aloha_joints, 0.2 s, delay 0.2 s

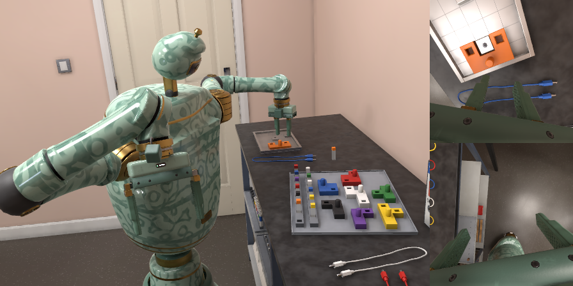R joints 158 83 -116 125 -139 143 -159, 367 -422 301, 24 -20 -95, -62 -78 1, 110. L joints 96 130 -94 98 122 -101 88, 122 678 95, 1 0 -100, 100 -1 1, 40. Torso joints 307. Base. Camera 854 -984 702, -52 79 -33, 85 52 -9
[1.670, 2.268, -1.635, 1.702, 2.135, -1.759, 1.533, 0.36, 2.759, 1.445, -2.029, 2.173, -2.430, 2.488, -2.781, 1.00, 0.307, 0.000, 0.000, 0.000]

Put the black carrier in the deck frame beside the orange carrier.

[1.582, 2.109, -1.565, 1.933, 2.141, -1.737, 1.867, 0.36, 2.758, 1.446, -2.029, 2.173, -2.430, 2.487, -2.781, 1.00, 0.307, 0.000, 0.000, 0.000]
